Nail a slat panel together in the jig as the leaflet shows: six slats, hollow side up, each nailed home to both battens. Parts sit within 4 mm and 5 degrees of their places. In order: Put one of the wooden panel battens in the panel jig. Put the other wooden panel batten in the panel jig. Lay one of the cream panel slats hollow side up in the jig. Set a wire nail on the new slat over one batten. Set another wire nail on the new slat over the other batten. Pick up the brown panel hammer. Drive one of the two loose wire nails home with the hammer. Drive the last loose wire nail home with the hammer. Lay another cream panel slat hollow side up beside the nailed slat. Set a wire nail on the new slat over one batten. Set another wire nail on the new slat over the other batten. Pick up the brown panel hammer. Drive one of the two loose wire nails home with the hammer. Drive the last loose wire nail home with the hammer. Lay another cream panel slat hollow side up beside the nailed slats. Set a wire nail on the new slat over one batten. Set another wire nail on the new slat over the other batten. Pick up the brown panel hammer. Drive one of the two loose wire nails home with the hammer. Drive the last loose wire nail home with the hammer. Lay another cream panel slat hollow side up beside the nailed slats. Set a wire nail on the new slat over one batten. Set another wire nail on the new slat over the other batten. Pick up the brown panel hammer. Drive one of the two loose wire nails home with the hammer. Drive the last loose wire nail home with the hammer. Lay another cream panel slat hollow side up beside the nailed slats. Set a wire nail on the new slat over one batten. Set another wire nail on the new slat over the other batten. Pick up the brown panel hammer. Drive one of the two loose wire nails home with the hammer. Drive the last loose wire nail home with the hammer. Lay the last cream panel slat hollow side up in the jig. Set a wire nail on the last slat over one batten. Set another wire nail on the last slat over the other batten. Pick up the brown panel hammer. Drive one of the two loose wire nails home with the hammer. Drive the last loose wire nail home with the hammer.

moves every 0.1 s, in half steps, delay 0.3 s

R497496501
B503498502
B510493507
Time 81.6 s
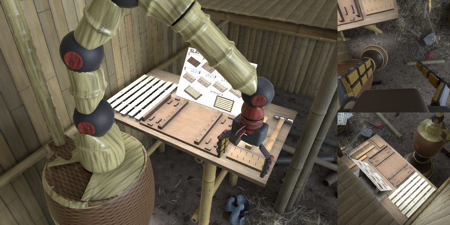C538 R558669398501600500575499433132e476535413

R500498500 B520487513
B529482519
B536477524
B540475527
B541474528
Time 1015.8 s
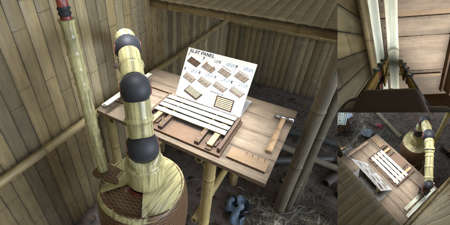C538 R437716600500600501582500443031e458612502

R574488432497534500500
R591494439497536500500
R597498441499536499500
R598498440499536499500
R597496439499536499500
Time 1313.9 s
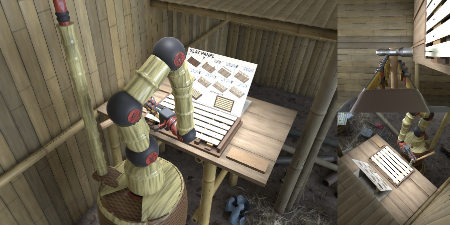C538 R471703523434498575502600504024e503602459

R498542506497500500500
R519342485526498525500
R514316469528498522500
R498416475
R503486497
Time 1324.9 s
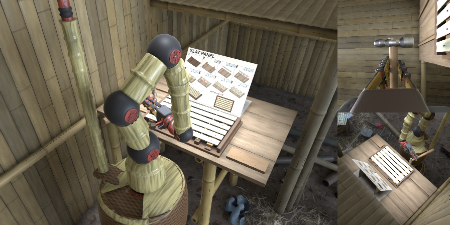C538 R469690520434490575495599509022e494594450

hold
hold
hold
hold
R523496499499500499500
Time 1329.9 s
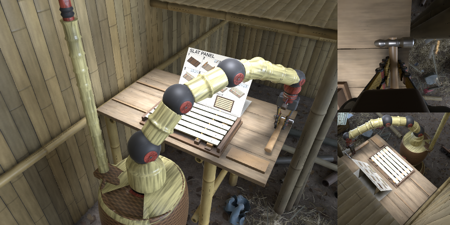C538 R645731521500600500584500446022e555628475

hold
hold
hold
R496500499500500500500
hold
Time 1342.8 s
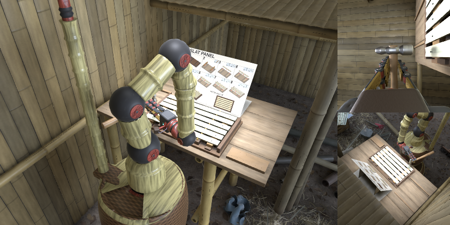C538 R472694522434489574494599510023e503602458

R504452490502500504500
R482628503477500477500
R496538502496500499500
R516358485523500523500
R504452490502498504500
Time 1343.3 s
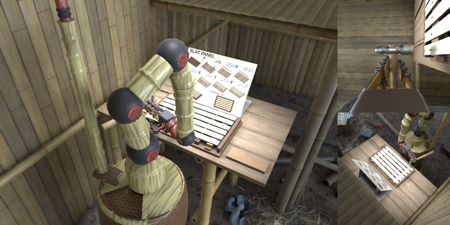C538 R471698521434493575498600508023e502601457

R483628504477498477500
R497538503496500499500
R516358485523500523500
R504452490502500504500
R483626504477500477500
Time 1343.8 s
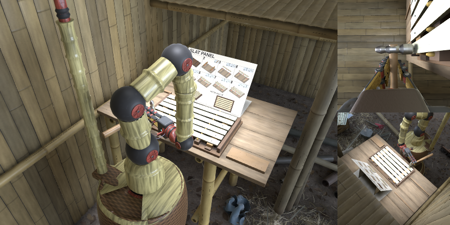C538 R469712522433499574502600504025e507607462

R496538502496500499500
R517338481526500525500
R517318472527498524500
R501414477518498510500
R503482497
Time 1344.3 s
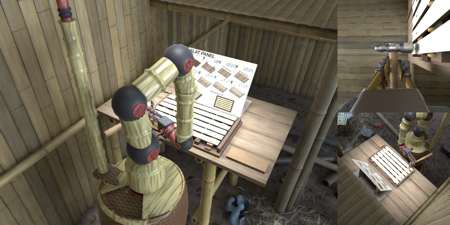C538 R471703522434493575496600507023e507608462

hold
hold
R498492493
hold
hold
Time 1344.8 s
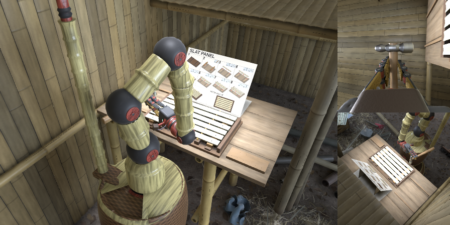C538 R472686519435480573489598516023e500598454

hold
hold
hold
R501496496
R504496496
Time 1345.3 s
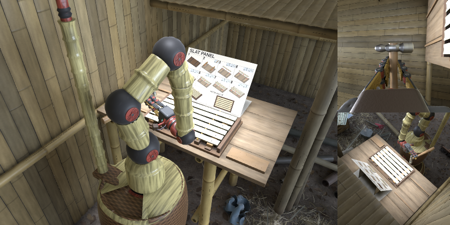C538 R472686519435480573489598516023e499598454

hold
hold
hold
R495494503498500496500
R489516512492500491500
R483628522472500475500
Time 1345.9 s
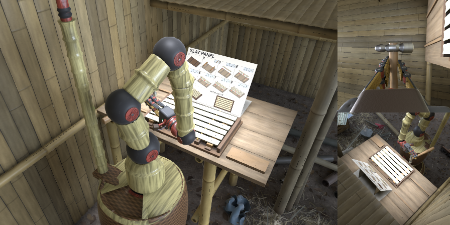C538 R472686519435480573489598516023e500598454

R482708524458502466500
R497550503488502492500
R512360481521500519500
R502454486503500503500
R486632507479500479500
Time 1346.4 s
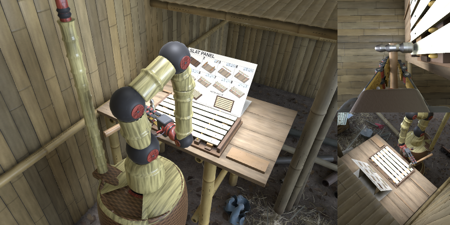C538 R468711523433503574504600500024e504605461

R498540506497500500500
R512360487523498523500
R502452489503500503500
R485630502479500479500
R497540503497500500500
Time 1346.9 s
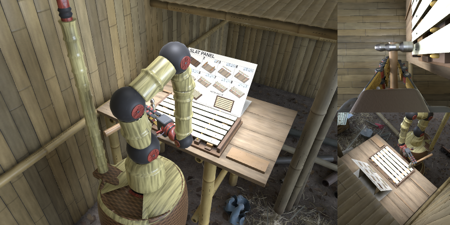C538 R469709523434500575503600502023e504605461

R515360486523500523500
R502452489501500501500
R483628501477500477500
R496538502497500500500
R516336485527500527500
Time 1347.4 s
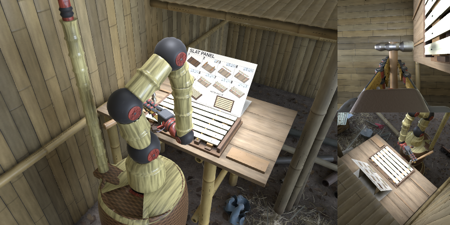C538 R470695521434493575497600507023e500599456

R514318475527498524500
R500412479
R501480496507498507500
hold
hold
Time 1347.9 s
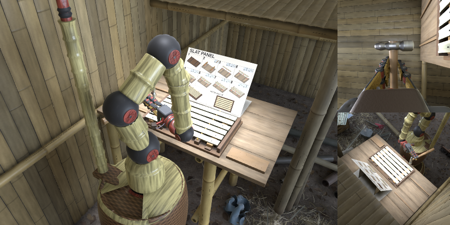C538 R469687519434487574494599512022e495595451

hold
hold
hold
hold
hold
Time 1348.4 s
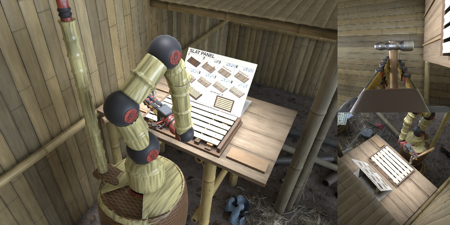C538 R470686519434485574492599513022e496596452

hold
R491628513479502479500
R484720524462502464500
R495562506488500492500
R510360482519500517500
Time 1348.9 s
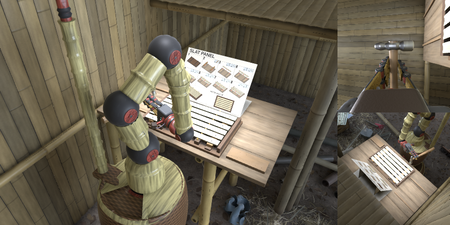C538 R470688520434486574493599512022e496596452

R499452486501500501500
R485632505479500479500
R498542506497500500500
R513362488523500523500
R502452489501500501500
